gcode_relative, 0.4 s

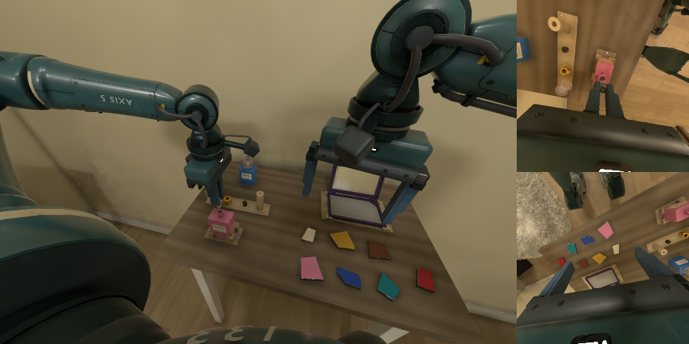R 352 14 1016, 0 0 -100, 0 100 0, 110. L 333 268 921, 0 0 -100, -97 -24 0, 11. Base. Camera 106 40 1227, 71 37 -60, 47 -88 0

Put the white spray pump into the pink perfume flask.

T2 G91 G1 X0.2 Y0.0 Z-9.3 A0.0 B0.0 C0.0 S8.2
